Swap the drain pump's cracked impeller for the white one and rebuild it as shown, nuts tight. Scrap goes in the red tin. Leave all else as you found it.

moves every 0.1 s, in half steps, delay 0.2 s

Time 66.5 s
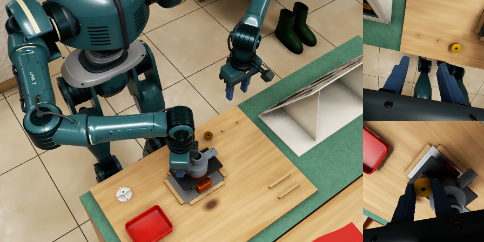C554 R493745390501600502491498600025e417690387 L534736448498600501419499442044e557660518

R498500499500386500500
R498500499500388500500
R498500499500388500500
R499500497500388500500
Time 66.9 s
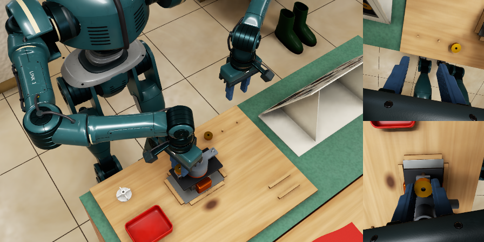C554 R493745390499600502420498560025e417690387 L534735448498600501419499442044e557660518

R501500498500388500500
R501500498500388500500
R501500498500386500500
R501500498500386500500
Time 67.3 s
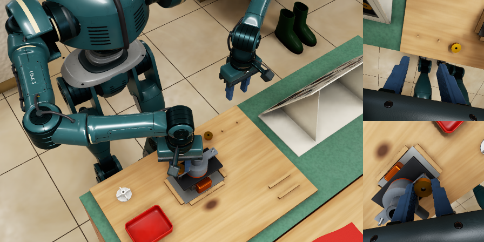C554 R493745391498600501402498481025e417689387 L534735449498600501419499442044e557660518

R501500498500388500500
R501500498500396500500
R503500499500434500500
R503500499500474500500
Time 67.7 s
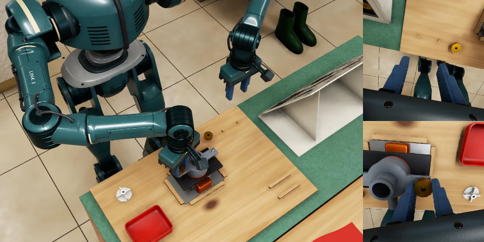C554 R492745391498600499448498414025e417689387 L534735448498600501419499442044e557660518

hold
hold
R500500500500500500500
hold
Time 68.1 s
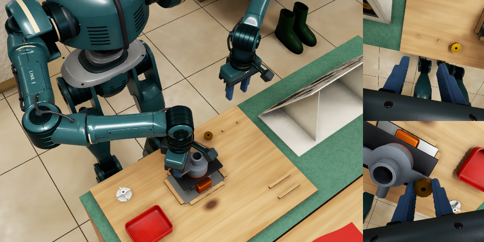C554 R492745391498600498477498403025e417689387 L534735448498600501419499442044e557660518

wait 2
R500500500500506500515
R502500501500516500512
R500500500500552500500
R500500500500590500500
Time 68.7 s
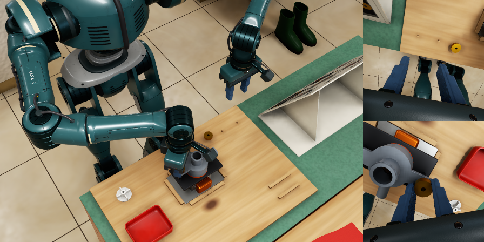C554 R492745391498600498474498404029e417689387 L534735448498600501419499442044e557660518

R500500500500608500500
R500500500500610500500
R500500500500610500500
R501500498500610500500
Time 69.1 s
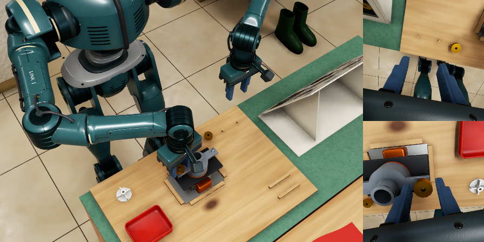C554 R492745391498600500421498439037e417689387 L534735448498600501419499442044e557660518

R501500498500610500500
R500500500500610500500
R499500502500610500500
R500500500500610500500
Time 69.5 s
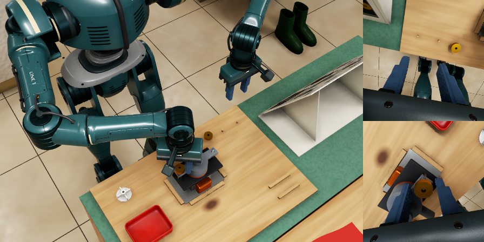C554 R493745390498600502401498516037e417690387 L534735448498600501419499442044e557660518

R500500500500612500500
R500500500500612500500
R500500500500610500500
R500500500500610500500
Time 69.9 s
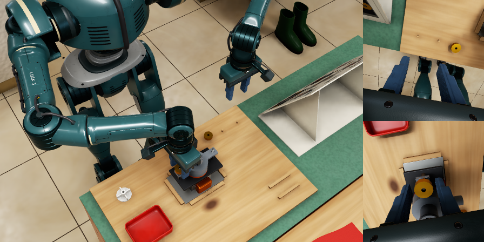C554 R493745390500600503445498584037e417691387 L534735448498600501419499442044e557660518

R500500500500610500500
R500500500500610500500
R500500500500610500500
R500500500500610500500
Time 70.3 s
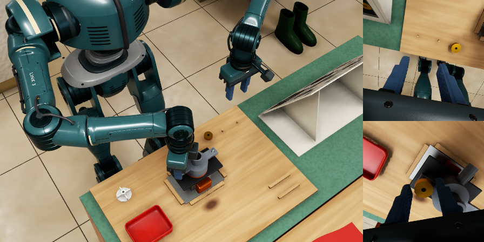C554 R493745390502600502524498597037e417691387 L534735448498600501419499442044e557660518

R500500500500612500500
R500500500500612500500
R500498500500610500500
R500498500499610502500e502494501
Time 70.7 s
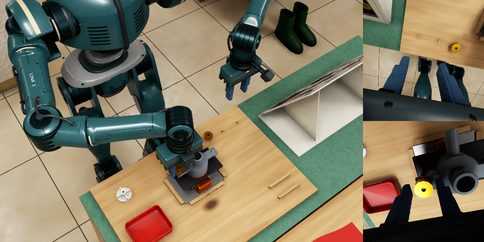C554 R492745390503600500587498548037e417692387 L534735448498600501419499442044e557660518

R500500500499610502500
R500500500500610500500
R499500502500610500500
R500500500500604500482
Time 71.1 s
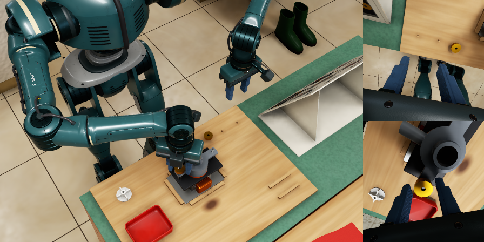C554 R492745390501600498595498469037e417691388 L534735448498600501419499442044e557660518

R500500500500570500500
R500502500500524500500
R500500500500462500500
R500500500500412500500
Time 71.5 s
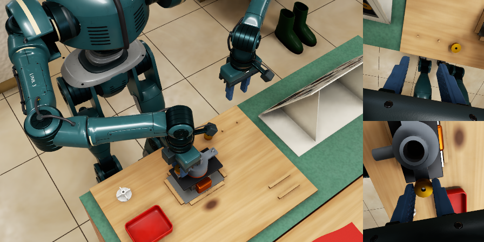C554 R492745390500600498560498420026e417692388 L534735448498600501419499442044e557660518

R500500500500392500500
R500500500500388500490
R500500500500388500500
R500500500500388500500
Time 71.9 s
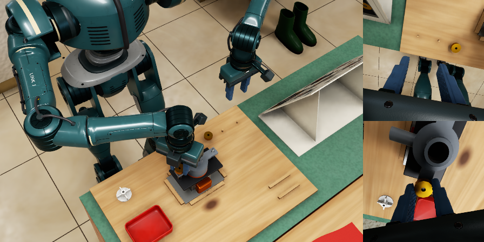C554 R492745390502600498595498470026e417692388 L534735448498600501419499442044e557660518

R500500500500388500500
R500500500500388500500
R500500500500388500500
R500500500500388500500
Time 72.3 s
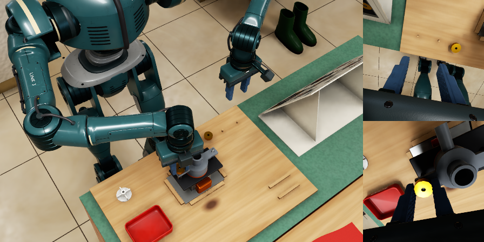C554 R492745390502600500581498559026e417691387 L534735448498600501419499442044e557660518

R500500500500388500500
R500500500500388500500
R500500500500388500500
R498500499500388500500
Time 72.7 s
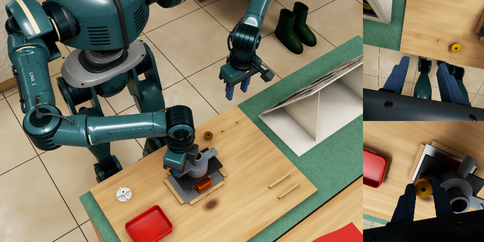C554 R493745390502600502521498598026e417691387 L534735448498600501419499442044e557660518

R498500499500388500500
R498500499500388500500
R500500500500388500500
R500500500500388500500
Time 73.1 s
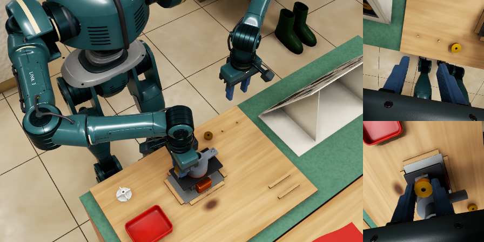C554 R493745390500600502442498581026e417690387 L534735448498600501419499442044e557660518

R500500500500388500500
R500500500500388500500
R500500500500388500500
R498500499500388500500
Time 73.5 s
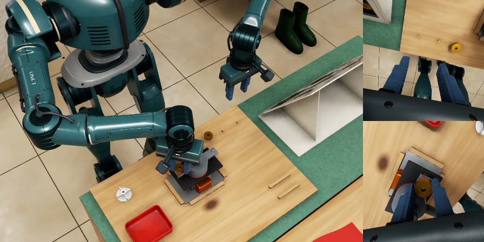C554 R493745391498600502401498512026e417690387 L534735448498600501419499442044e557660518

R498500499500388500500
R499500497500388500500
R501500498500390500500
R500500500500396500500
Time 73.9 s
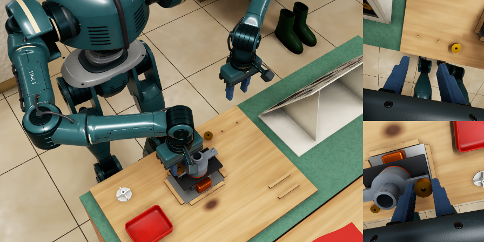C554 R492745391498600500425498434026e417690387 L534735448498600501419499442044e557660518

R500496500500434500500
R500494500500476500500
R500494500
hold
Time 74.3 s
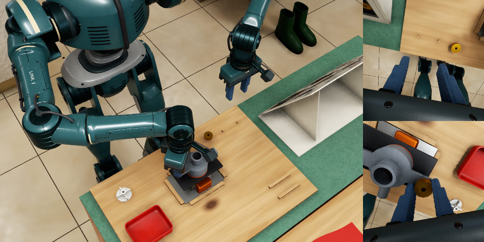C554 R492745391498600499475498403026e417689387 L534735448498600501419499442044e557660518

hold
hold
R500488500
R499476502
R497462503500504500500
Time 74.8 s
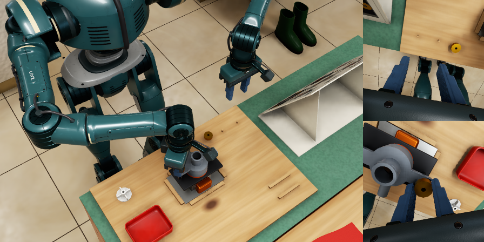C554 R492744390498600499475498403026e417689387 L534735448498600501419499442044e557660518

R488458504500510500500
R461472513500522500500
R433494524500534500500
R415512532500542500500
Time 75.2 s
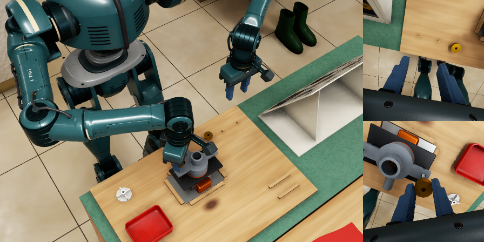C554 R491737391498600499472498404026e416686387 L534735448498600501419499442044e557660518

R409528538502546501500
R418556531502548501500
R437582521502548501500
R461602513501544503500e466540500
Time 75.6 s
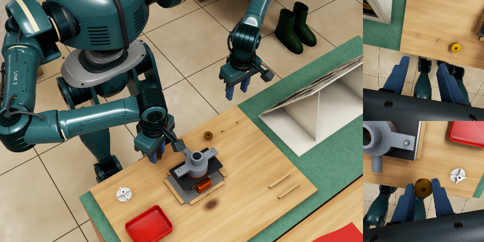C554 R472740399499600499442498419026e397689383 L534735448498600501419499442044e557660518

R483608506499538502500
R494598504500524500500
R498582506
R499556504
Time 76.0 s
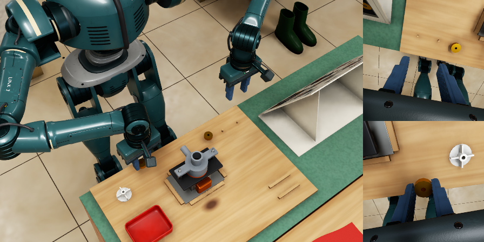C554 R465762401497600500420497440026e393698384 L534735448498600501419499442044e557660518

R499534502500500500518
R500516500
hold
hold
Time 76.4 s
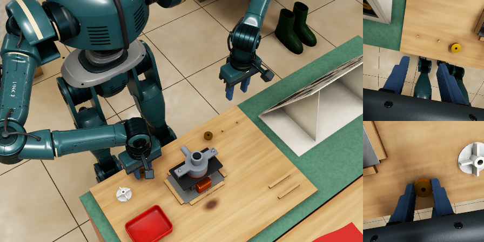C554 R465772402497600500419498442026e393702384 L534735448498600501419499442044e557660518

hold
hold
hold
hold
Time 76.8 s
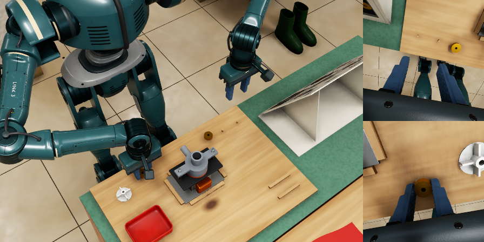C554 R465772402497600500419498442029e393702384 L534735449498600501419499442044e557660518

R500498500 L497500497500500500504
L486500475
R500494500 L474498450
R501472498 L464496425
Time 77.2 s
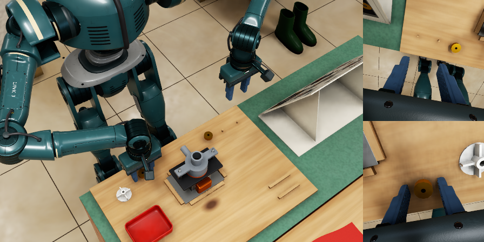C554 R465773402497600500419498442044e393703384 L534735448498600501419499442045e557660517

R499444497 L458492407
R492420493 L452492401
R480408486 L450492400
R462408477 L449492402e447500408
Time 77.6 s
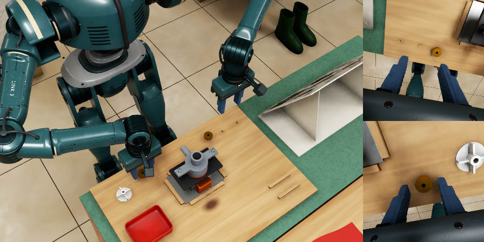C554 R465767401498600500419498442044e393700384 L527735433498600502419500442048e552659501

R446416467500500500500 L448492406
R434432458 L444494411
R433446456 L444496417
R446460463 L452498433
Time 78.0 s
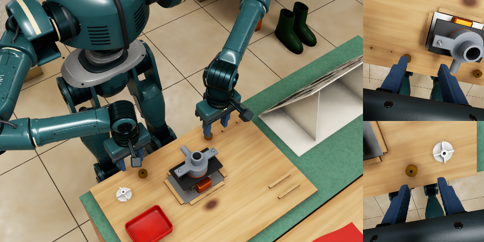C554 R457747397498600500419498442044e383691383 L516733412498600502419500442048e541659481

R461472473 L466498455
R480486486 L482500478
hold
hold
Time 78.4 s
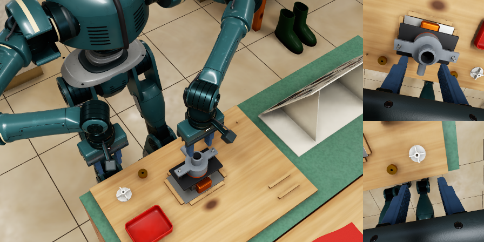C554 R446738389498600500419498442044e371687385 L505732398498600502419500442048e530663468

R502500501
L502504501
L502520501
L502540501
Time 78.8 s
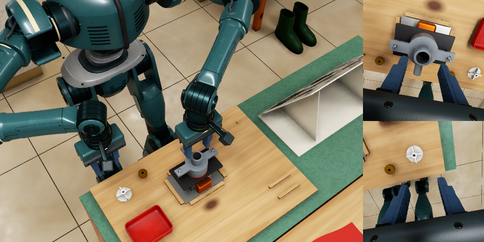C554 R445737388498600500419498442044e370687386 L504732397498600501419499442048e529663467

L500550500
L498550499
L500538500
L499524502
